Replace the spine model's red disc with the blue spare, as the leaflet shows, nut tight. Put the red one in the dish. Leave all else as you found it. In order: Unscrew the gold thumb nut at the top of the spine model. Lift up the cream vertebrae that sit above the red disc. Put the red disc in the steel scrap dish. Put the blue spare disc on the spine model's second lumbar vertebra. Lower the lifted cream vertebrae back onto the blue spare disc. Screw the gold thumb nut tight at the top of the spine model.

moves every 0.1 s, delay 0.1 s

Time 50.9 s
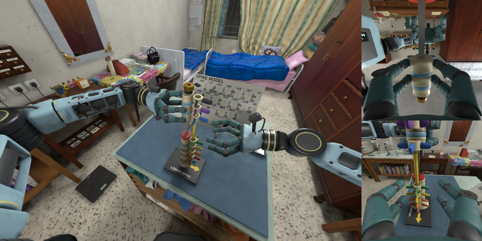C543 R526577317411528536537500593063t519460631i519540631m481540631r481460631e625560239 L502553324590500455545499590039t519527631i519471631m481473631r481526631e398551294

L497473500
L493479502e500490499
R498499499 L489485504
R492500500500501500500 L481491507
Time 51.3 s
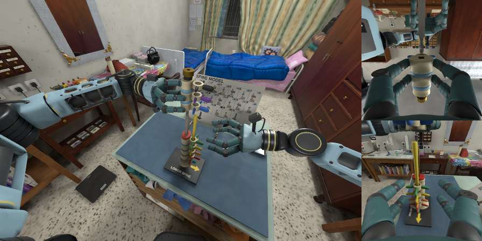C543 R526577317411528536537500593063t519460631i519540631m481540631r481460631e625560239 L500545325590500456544500590039t519527631i519471631m481473631r481526631e398547294

R484501501500502500500 L474495511
R475502502500504500500 L468497515
R469503503499505500500 L464499517
R466502504500506500500 L462499518
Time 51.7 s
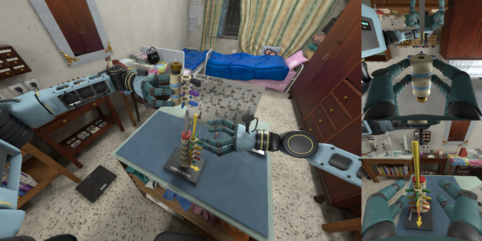C543 R521578318412528538540500592063t519460631i519540631m481540631r481460631e624561243 L492543329590500456544499590039t519527631i519471631m481473631r481526631e396546293

R467502504500505500500 L462500517
R470501505500504500500 L463500517
R473501505500503500500 L466500515
R478501506 L472499513
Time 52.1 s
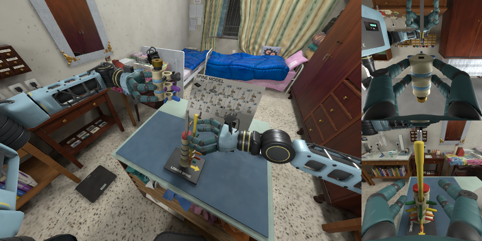C543 R510579320414528542544500590063t519460631i519540631m481540631r481460631e621561252 L479543335590500456544499590039t519527631i519471631m481473631r481526631e394547291

R482501506e489505521 L479499509i501526491m501525491r501476491e503498502
R487501505e491504516 L488499505i501526491m501525491r501476491
R490501503e493504512 Li501526491m501525491r501476491
R494500501e496503507 L499499499i501526491m501525491r501476491
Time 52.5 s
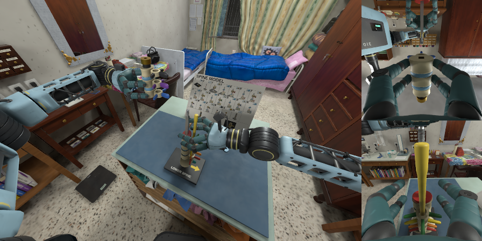C543 R504579322414528544545500589063t519460631i519540631m481540631r481460631e618563259 L472543338590499455544499590039t519527631i519471631m481473631r481527631e395547291

Re498501504 Li501526491m501525491r501476491
Li501526491m501525491r501476491
Li501526492m501525492r501476492
Li501526492m501525492r501476492
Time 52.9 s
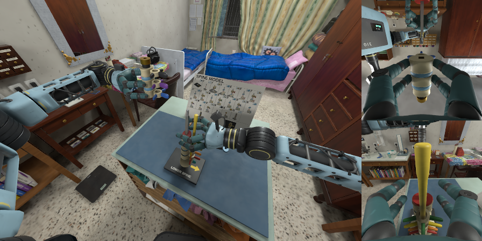C543 R503579323415528544546500589063t519460631i519540631m481540631r481460631e617564261 L472543338590500455545499590039t519527631i519471631m481473631r481527631e395547291

Li502526492m502525492r502476492
Lt499484495i502526491m502525491r502476491
Li502526491m502525491r502476491
R501500498 L502499498i502526492m502525492r502476492
R502500498 Li502526492m502525492r502476492
Li502526492m502525492r502476492
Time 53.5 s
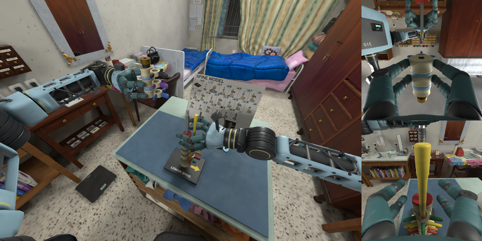C543 R503579323415528544546500589063t519460631i519540631m481540631r481460631e617564261 L473543338590500455545499590039t518527630i519471631m481473631r481527631e395547291

Li502526492m502525492r502476492
Li502526492m502525492r502476492
Li502526492m502525492r502476492
Li502526492m502525492r502476492
R499499499t500505500i500493500m500493500r500507500 Lt500485496i502526492m502525492r502476492
R498499500t500518497i500474495m500474495r500526495 Li502526492m502525492r502476492
R498499501t500510500i500490500m500490500r500510500 Li502526492m502525492r502476492
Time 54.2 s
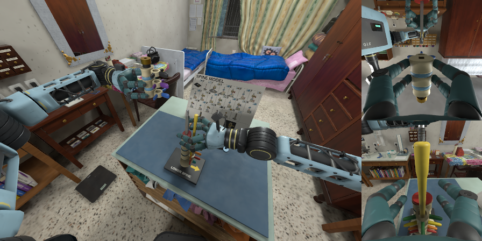C543 R503579323415528544546500589062t519461631i519539631m481539631r481461631e617563261 L473543338590500455545499590039t518527630i519471631m481473631r481527631e395547291

Rt500509499i500487498m500487498r500513498 Li502526492m502525492r502476492
Rt500518495i500474490m500470489r500530489 Li502526492m502525492r502476492
Rt500530487i500458476m500454475r500547475 Li502526492m502525492r502476492
Rt500522491i500468483m500459480r500541480 Li502526492m502525492r502476492
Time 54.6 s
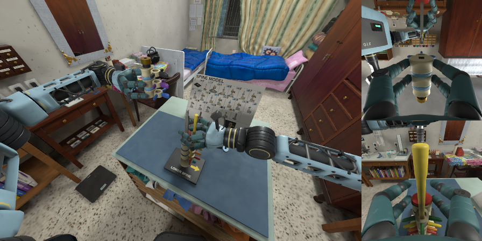C543 R503579323415528544546500589027t519476629i519520629m481528630r481472631e616564261 L473543338590500455545499590039t518527631i519471631m481473631r481527631e395547291

Rt500485505i500520506m500501501r500501501 Li502526492m502525492r502476492
Rt500481507i500524507 Li502526492m502525492r502476492
Rt500479507i500527507r500502501 Li502526492m502525492r502476492
Rt500492502i500513503m500499501 Li502526492m502525492r502476492
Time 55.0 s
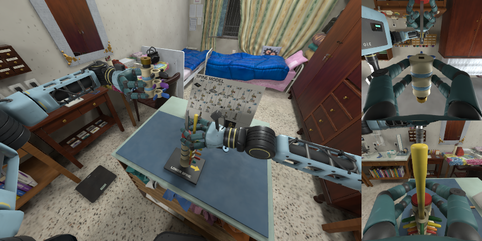C543 R503579323415528544546500589023t519479629i519518629m481528631r481471631e616563261 L473543338590500455545499590039t518527631i519471631m481473631r481527631e395547291

Rt500501500i500501500r500504500 Li502526492m502525492r502476492
R499497499t500504499i500496499m500497500 Li502526492m502525492r502476492
R500492499i500496499m500496500r500504499 Li502526492m502525492r502476492
R500483498r500505499 Li502526492m502525492r502476492
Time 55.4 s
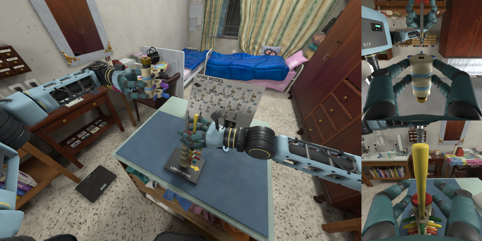C543 R503579323415528544546500589042t519472632i519530632m481529632r481471632e616564261 L473543338590500455545499590039t518527630i519471631m481473631r481527631e395547291

R500474498i500498500m500496499 Li502526492m502525492r502476492
R500465498m500495499 Li502526492m502525492r502476492
R500457499r500505499 Li502526492m502525492r502476492
R500452499r500506499 Li502526492m502525492r502476492
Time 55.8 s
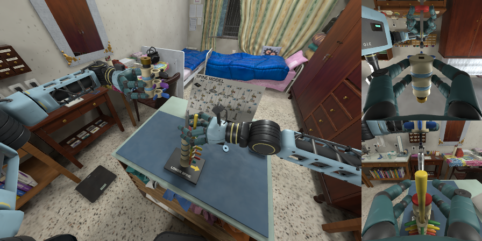C543 R503572323415528544546500589038t519473631i519527631m481529632r481472632e617561262 L473543338590500455545499590039t518527630i519471631m481473631r481527631e395547291

R500450499m500494499 Li502526492m502525492r502476492
R500449499m500494498r500506498e498480507 Li502526492m502525492r502476492
R500449499r500507498e497479506 Li502526492m502525492r502476492
R503452499m500494498 Li502526492m502525492r502476492
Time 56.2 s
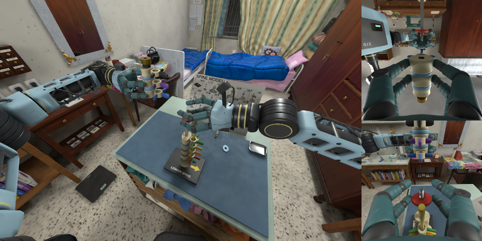C543 R503556323415528544546500589038t519473631i519527631m481528632r481472632e616555264 L473543338590500455545499590039t518527630i519471631m481473631r481527631e395547291

R509458500 Li502526491m502525491r502476491
R519469501m500493499 Li502526491m502525491r502476491
R531482503500502500500r500507499 Li502526492m502525492r502476492
R542498505499504499500m500492499 Li502526492m502525492r502476492
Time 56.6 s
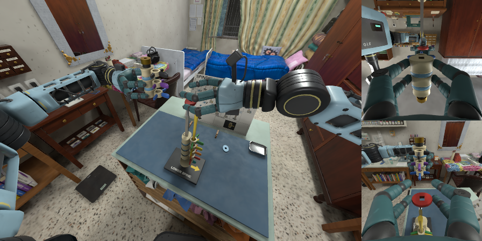C543 R505542324415528544546500589038t519473631i519527631m481529631r481472631e616550264 L473543338590499455545499590039t518527631i519471631m481473631r481527631e395547291

R550515508498508498500m500491498 Li502526492m502525492r502476492
R556531511496513497500 Li502526491m502525491r502476491
R560544513495517495500r500508499 Li502526491m502525491r502476491
R562553514493520494500m500491498 Li502526491m502525491r502476491
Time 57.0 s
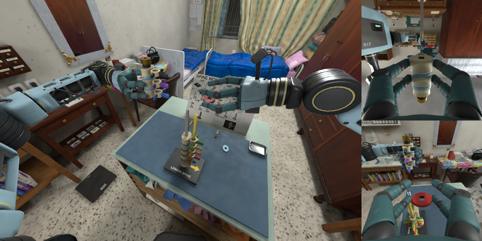C543 R520544327419531549552501585038t519473631i519527631m481528631r481472631e621552253 L473543338590500455545499590039t518527631i519471631m481473631r481527631e395547291

R563557515493522493500r500509498 Li502526492m502525492r502476492
R563558515492523493500 Li502526492m502525492r502476492
R564559516492523493500m500491498 Li502526492m502525492r502476492
R564559516492523493500m500490498 Li502526491m502525491r502476491
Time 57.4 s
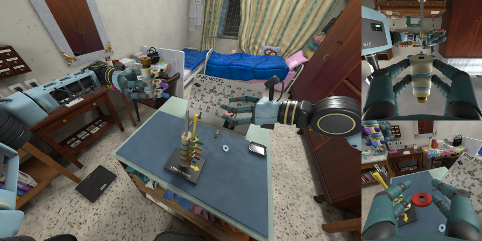C543 R541562333434540564571503570038t519473631i519527631m481528631r481472631e625553239 L473543338590500455545499590039t518527630i519471631m481473631r481527631e395547291

R564559516492523492500r500510498 Li502526491m502525491r502476491
R563558515492522492500 Li502526491m502525491r502476491
R561557515492521493500 Li502526492m501525492r501476492
R557555514492519494500 Li501526492m501525492r501476492
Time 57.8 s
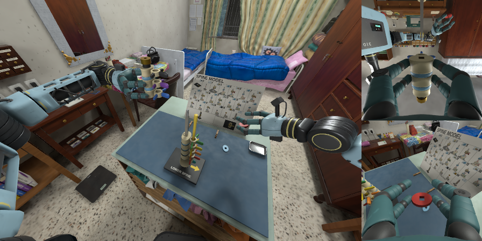C543 R563582339456550574587503550038t519473631i519527631m481528631r481472631e626554232 L473543338590500455545499590039t518527631i519471631m481473631r481527631e395547292

R553554513492517495500m500489498 Li501526492m501525492r501476492
R549552512492515495500r500511498 Li501526491m501525491r501476491
R546550512492513496500 Li501526491m501525491r501476491
R543548511492512497500 Li501526491m501525491r501476491
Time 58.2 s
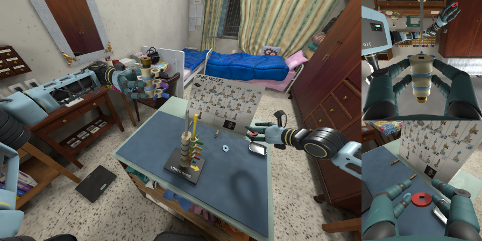C543 R582601344474559576595501532038t519473631i519527631m481528631r481472631e626556232 L473543338590500455545499590039t518527630i519471631m481473631r481527631e395547291

R540546511492511497500 Li501526492m501525492r501476492
R535540509493510498500m500488498r500512497e498507517 Li501526491m501525491r501476492
R528532507494508498500 Li501526491m501525491r501476492
R519520504496505498500 Li501526491m501525491r501476492
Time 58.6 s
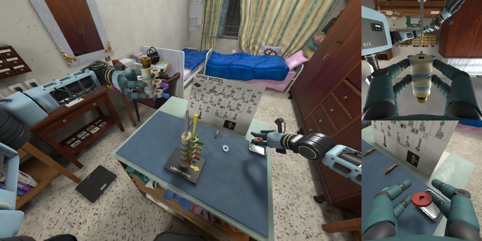C543 R596617348485567573598501520038t519473631i519527631m481528631r481472631e625559236 L473543338590500455545499590039t518527630i519471631m481473631r481527631e394547291

R510511502 Li501526491m501525491r501476491
Rm500487497 Li501526491m501525491r501476491
Rr500512497 Li501526491m501525491r501476492
Li501526491m501525491r501476492
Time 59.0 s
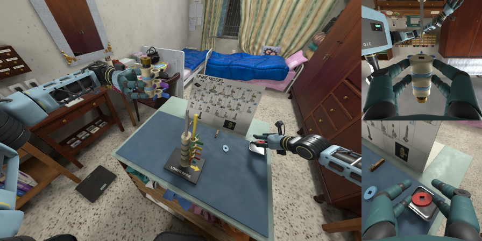C543 R601622349489570571599500516038t519473631i519527631m481528631r481472631e625560239 L473543338590500455545499590039t518527631i519471631m481473631r481527631e394547291

Li501526491m501525491r501476492
Rm500486497 Li501526491m501525491r501476491
Rr500513497 Li501526491m501525491r501476491
R499498499 Li501526491m501525491r501476492
Li501526491m501525491r501476492
Li501526491m501525491r501476492
R499499499m500485496 Li501526491m501525491r501476492
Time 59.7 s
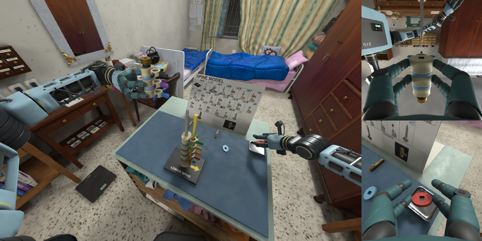C543 R601622349489570571599500515038t519473631i519527631m481528631r481472631e625560239 L473543338590500455545499590039t518527631i519471631m481473631r481527631e395547291

Li501526491m501525491r501476492
Li501526491m501525491r501476492
Li501526491m501525491r501476492
R499500499m500485496r500514497 Li501526491m501525491r501476492
R500506499 Li501526491m501525491r501476492
R501514499 Li501526491m501525491r501476492
R502521499m500484496 Li501526491m501525491r501476492
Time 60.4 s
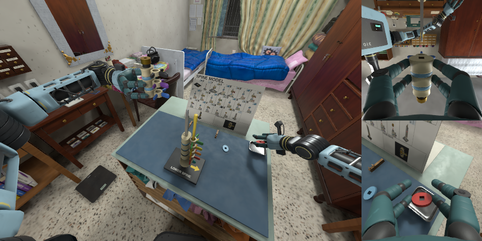C543 R601623349489570571599500516038t519473631i519527631m481528631r481472631e625560239 L473543338590500455545499590039t518527631i519471631m481473631r481527631e395547291

R502524499 Li501526491m501525491r501476492
R502522499 Li501526491m501525491r501476492
R502519498 Li501526491m501525491r501476492
R500514498r500515497 Li501526491m501525491r501476492
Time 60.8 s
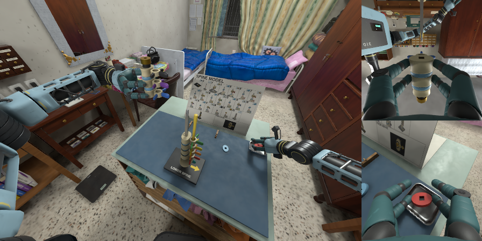C543 R601631349489570571599500516038t519473631i519527631m481527631r481472631e624562241 L473543338590500455545499590039t518527631i519471631m481473631r481527631e394547291

R500509498t500494500i500506500m500490497r500509498 Li501526491m501525491r501476492
Rt500492500i500509500m500494497r500505498 Li501526491m501525491r501476492
R500501499t500492500m500496498r500504498 Li501526491m501525491r501476492
Rm500497498r500503498 Li501526491m501525491r501476492
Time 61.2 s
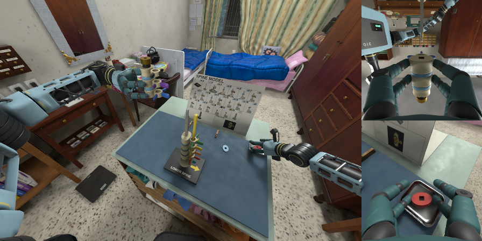C543 R602634349489570571599500516049t519467631i519532631m481528631r481471631e624563242 L473543338590500455545499590039t518527631i519471631m481473631r481527631e394547291

Rm500498499r500502499 Li501526491m501525491r501476492
Rm500500499r500501499 Li501526491m501525491r501476492
Rm500501500r500500499 Li501526491m501525491r501476492
Rm500502500r500499500 Li501526491m501525491r501476492
Rm500503501r500498501 Li501526491m501525491r501476492
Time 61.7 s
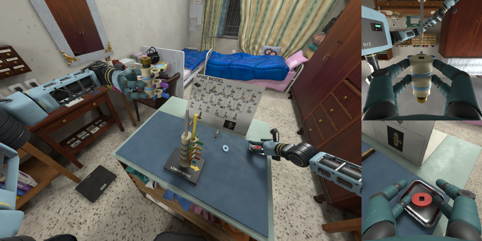C543 R602634349489570571599500515055t519464631i519535631m481529630r481470630e624563242 L473543338590500455545499590039t518527631i519471631m481473631r481527631e395547291

Rm500504501r500496501 Li501526491m501525491r501476492
Rm500505501r500495501 Li501526491m501525491r501476492
Li501526491m501525491r501476492
Li501526491m501525491r501476492
Rr500497500 Li501526491m501525491r501476492
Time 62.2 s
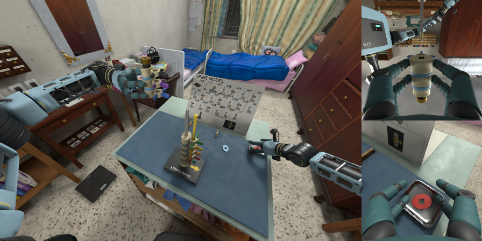C543 R602634349489570571599500515055t519464631i519535631m481534631r481466631e624563242 L473543338590500455545499590039t518527631i519471631m481473631r481527631e395547291

Rm500502500 Li501526491m501525491r501476492
R499494499r500497500 Li501526491m501525491r501476492
R499486499 Li501526491m501525491r501476492
R496477499501498501500t500499500i500502500m500504500r500495500 Li501526491m501525491r501476492
R492472499502494501500 Li501526491m501525491r501476492
R484473498504487502500m500502500r500499500 Li501526491m501525491r501476492
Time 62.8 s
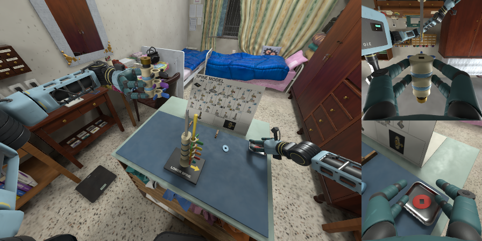C543 R602631349489570571599500516055t519464631i519535631m481536631r481464631e624562241 L473543338590500455545499590039t518527631i519471631m481473631r481527631e394547291

R477477498506479503500t500499500 Li501526491m501525491r501476492
R470483498508472505500 Li501526491m501525491r501476492
R466487499510468506500m500499500r500501500 Li501526491m501525491r501476492
R463490499511466507500 Li501526491m501525491r501476492
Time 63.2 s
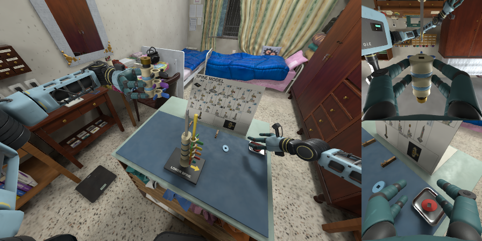C543 R595623349473566570594501535058t519463631i519537631m481538631r481462631e625560239 L473543338590500455545499590039t518527631i519471631m481473631r481527631e395547291

R462492499512465507500 Li501526491m501525491r501476492
R462496499511464509500 Li501526491m501525491r501476492
R462501499510464511500 Li501526491m501525491r501476492
R462507500509465512500 Li501526491m501525491r501476492
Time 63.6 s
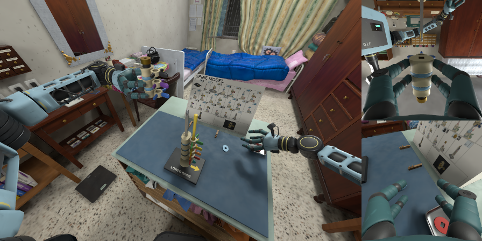C543 R582620348442555561573502568058t519463631i519537631m481537631r481463631e623565243 L473543338590500455545499590039t518527631i519471631m481473631r481527631e395547291

R463512500508465513500e471542542 Li501526491m501525491r501476492
R465515501507466513500e462542548 Li501526491m501525491r501476492
R466517501506468512500e453540553 Li501526491m501525491r501476492
R469516500505472511500e450530552 Li501526491m501525491r501476492
